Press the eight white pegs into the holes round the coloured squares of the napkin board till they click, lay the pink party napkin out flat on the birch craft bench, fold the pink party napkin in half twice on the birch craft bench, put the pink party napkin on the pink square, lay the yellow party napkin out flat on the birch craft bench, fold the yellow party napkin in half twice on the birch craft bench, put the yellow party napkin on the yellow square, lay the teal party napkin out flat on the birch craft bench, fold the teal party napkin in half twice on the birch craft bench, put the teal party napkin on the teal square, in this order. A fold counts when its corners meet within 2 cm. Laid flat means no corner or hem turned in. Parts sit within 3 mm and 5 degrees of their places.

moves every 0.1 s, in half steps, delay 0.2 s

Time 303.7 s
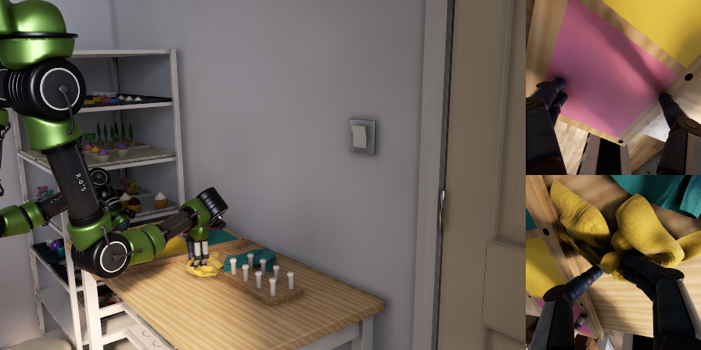C512 R446642620484597521546526415028t500477645i512522646m488521646e407601528 L386643633500600501585501448126t500575643i512428644m488427644e309601583

R506444511t500491500i500508500m500510500
R509444518498498500500t500492500m500509500
R513452529493498495500
R517460538487500491500
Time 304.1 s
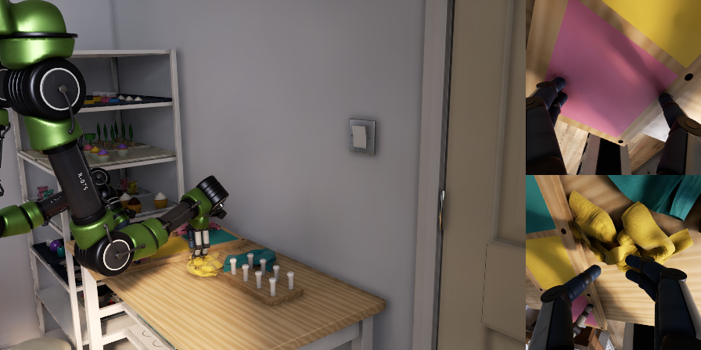C512 R446634621484597521546526415038t500472645i512527646m488527646e408601530 L386643633500600501585501448126t500575643i512428644m488427644e309601583

R523472547482500486500
R526482554480500486500
R527488558479500484500
R525494558479500484500
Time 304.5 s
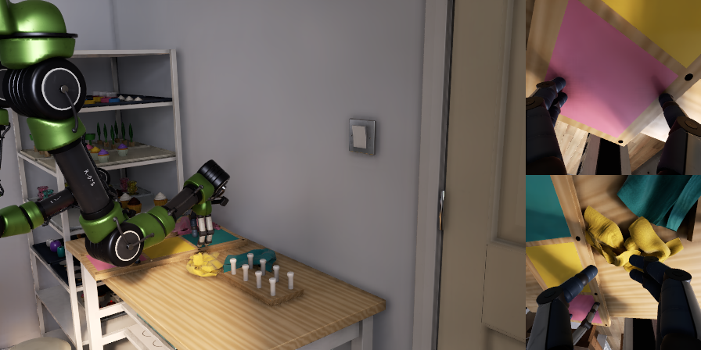C512 R450627626490598514547517414045t500469645i512530646m488530646e413598537 L386643633500600501585501448126t500575643i512428644m488427644e310601583

R522496551482500486500
R518496542486500489500
R513498527
hold
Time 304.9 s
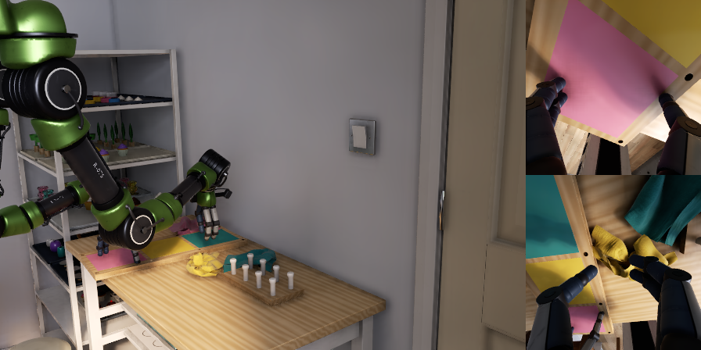C512 R454626635498600502548503412045t500468645i512530646m488530646e417593548 L386643633500600501585501448126t500575643i512428644m488427644e309601583

hold
hold
hold
R501506504500506500500t500505500i500496500m500495500
R503510507500514500500
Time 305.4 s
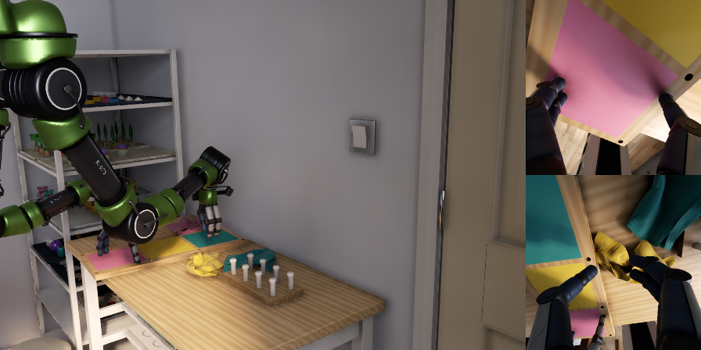C512 R455625637500600500548500412045t500468645i512530646m488530646e419591552 L386643633500600501585501448126t500575643i512428644m488427644e309601583

R504516509500522500500i500495500
R504522509500528500500t500505500i500496500m500495500
R506524509500532500500i500496500m500496500
R507524507500532500500t500504499
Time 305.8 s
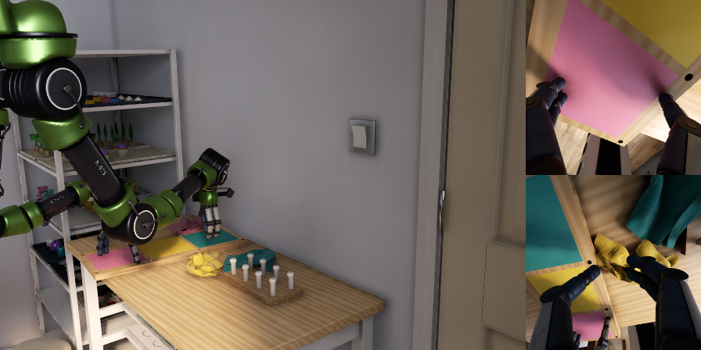C512 R456627638500600500541500409036t500473645i512526646m488526646e418591551 L386643633500600501585501448126t500575643i512428644m488427644e309601583

R507524507500532500500t500514495i500489497m500490497
R507524507500532500500t500503500i500498500m500498500
R509526508500534500500t500509497i500493498m500492498
R508526510500534500500t500493503i500504502m500504502
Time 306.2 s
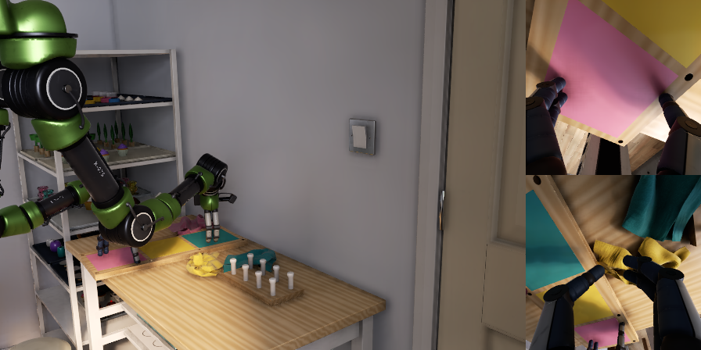C512 R457631639500600500523500403020t500482643i512519645m488519645e417592550 L386643633500600501585501448126t500575643i512428644m488427644e309601583

R508524510500534500500
R508524510500532500500
R507528507500528500500
R505534507500522500500m500501500
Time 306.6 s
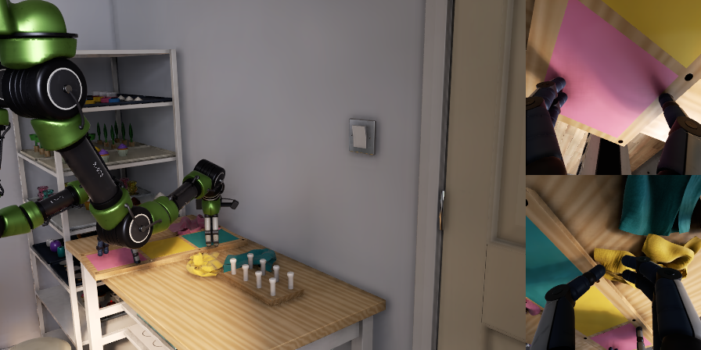C512 R458635640499600500504500400025t500479645i512521646m488520647e416593549 L386643633500600501585501448126t500575643i512428644m488427644e309601583

R503536505500514498500
R501534504
R500524502
R500514502
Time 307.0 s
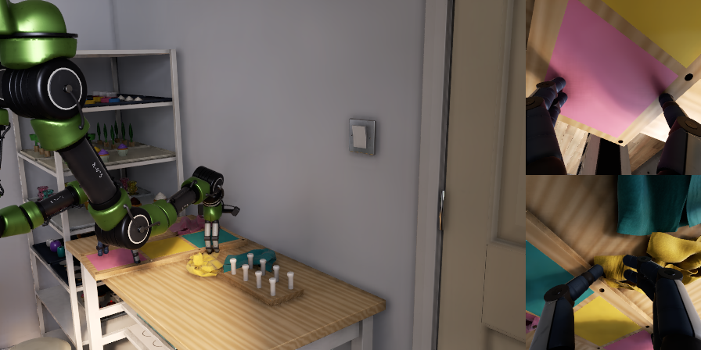C512 R459640640500600500491500400028t500477646i512522647m488522647e415593549 L386643633500600501585501448126t500575643i512428644m488427644e309601583

hold
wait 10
R500506502
R500510502
R500514502498500502500
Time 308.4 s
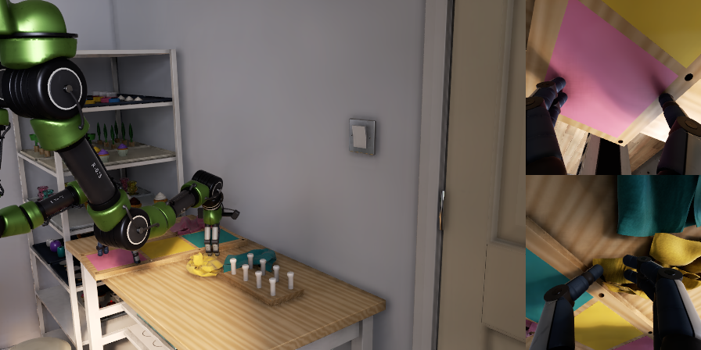C512 R459642640500600501491501400028t500477646i512522647m488522647e414593549 L386643633500600501585501448126t500574643i512428644m488427644e309601583

R500514502
R502514502
R500514500
R500514500
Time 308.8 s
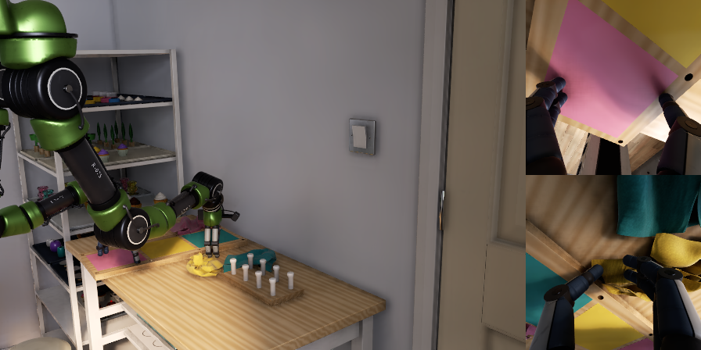C512 R459644640500600500491500400028t500477646i512522647m488522647e414593549 L386643633500600501585501448126t500575643i512428644m488427644e309601583

R500514500
R500514500
R500516500
R500502502
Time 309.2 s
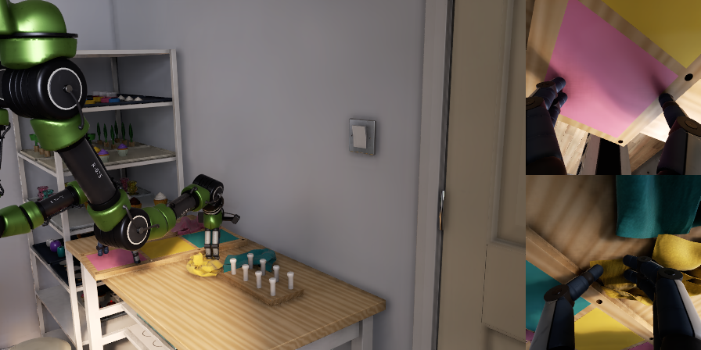C512 R459646640500600500491500400028t500477646i512522647m488522647e414593548 L386643633500600501585501448126t500575643i512428644m488427644e309601583

hold
hold
hold
hold
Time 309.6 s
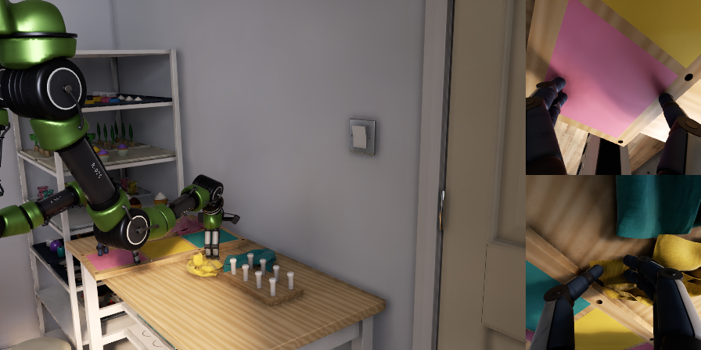C512 R459646640500600500491500400028t500477645i512522647m488522647e414593548 L386643633500600501585501448126t500575643i512428644m488427644e310601583

hold
R502502502 L497532504
Rt500504500i500495500m500496500
R502504502t500505500m500495500
Rt500505500i500494500m500495500
R500506502t500505500i500494500m500495500
Rt500505500i500494500m500495500
